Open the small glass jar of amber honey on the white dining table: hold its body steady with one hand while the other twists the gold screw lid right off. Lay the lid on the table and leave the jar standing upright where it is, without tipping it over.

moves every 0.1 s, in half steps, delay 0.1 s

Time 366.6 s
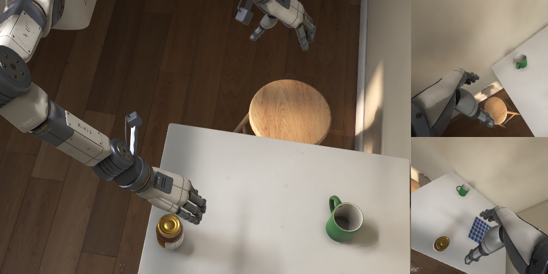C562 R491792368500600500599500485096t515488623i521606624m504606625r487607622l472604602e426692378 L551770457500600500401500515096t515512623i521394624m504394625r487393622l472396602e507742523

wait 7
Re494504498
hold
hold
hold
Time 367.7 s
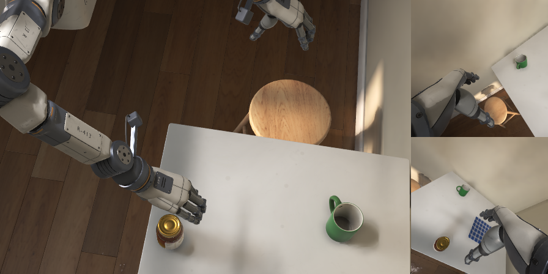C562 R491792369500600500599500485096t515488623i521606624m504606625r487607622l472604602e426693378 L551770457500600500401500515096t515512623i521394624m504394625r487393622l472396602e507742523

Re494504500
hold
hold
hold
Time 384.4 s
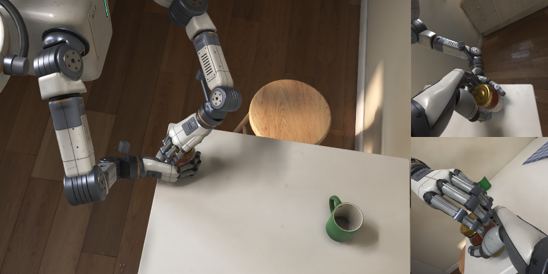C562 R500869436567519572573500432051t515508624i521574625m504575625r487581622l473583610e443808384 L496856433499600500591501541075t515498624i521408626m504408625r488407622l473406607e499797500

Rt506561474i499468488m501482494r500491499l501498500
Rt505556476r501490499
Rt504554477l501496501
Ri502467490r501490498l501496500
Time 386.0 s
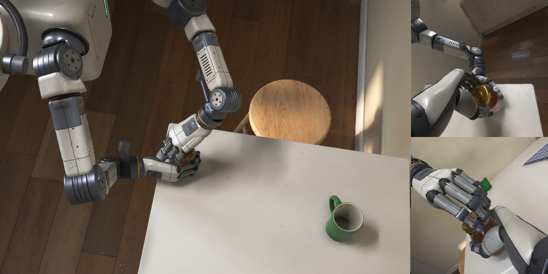C562 R500869436567519572573498432040t517517623i522573623m504573625r488578621l473584609e443809384 L496857433499600500591501541057t515488624i521418626m504415625r488422622l473420609e498797500

Lt504452484i500525495m500514497
Lt507440470i499535490m500519495
Lt506443471
Lt507442469i499539488m501523494r500504500l500503500
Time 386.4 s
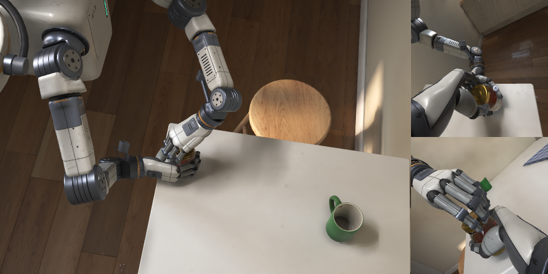C562 R500869436567519571573498432040t519518622i522573623m504573625r488578621l473584609e443809384 L497857433499600500591501541050t516482624i521418626m503416625r488421622l473420609e498797500

Lm502524494r500509498
L499500496500500500500r501510498
Lt506443469i495536489
Lt503454481i496527493m501518496r501506499
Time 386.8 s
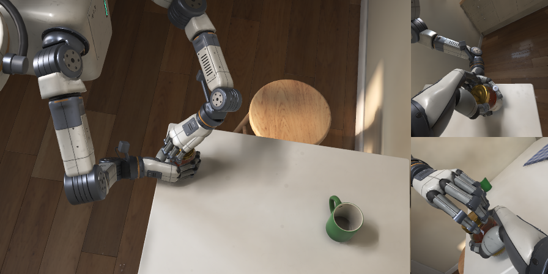C562 R500869436567519571573498432040t519518622i522573623m504572625r488578621l473584609e443809384 L497857433500600500591500541048t517482624i525421625m503417625r487423621l473423609e498797500

Lt501482497i499510499m500506499r500502500
L499498496t500501500i502499500m500499500r500498500l500499500
L498496493t500502500i501497500m500496500r500496500l500496500
L499496491t500503499i501495500m500494500r500494500l500494500
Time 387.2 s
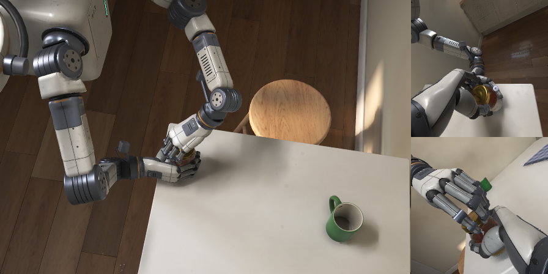C562 R500869436567519572573498432040t519518622i522573623m504572625r488578621l473584609e443809384 L497857433500600500591500541053t517485625i525420626m503416625r487422621l473422609e498797499

Lt499512499i498489500m501491500r500491500l501493500
Lt498510499i497494500m501496500r500494500
L501500498t498506500i496500500m501502500
Lt499499500m500506500l500498500
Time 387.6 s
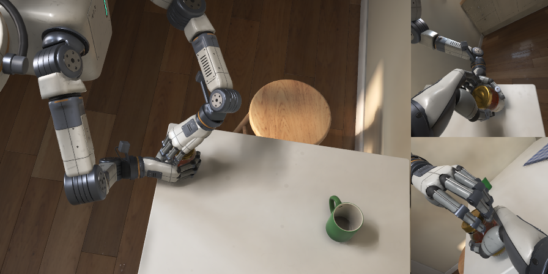C562 R500869436567519571573498432040t519518622i522573623m504572625r488578621l473584609e443809384 L496856432499600500591501541072t516496624i523411626m504408625r487414621l473414609e498797499

Lt499496501m500505500l499498500
Ll499498500
L503502499t500498500
hold
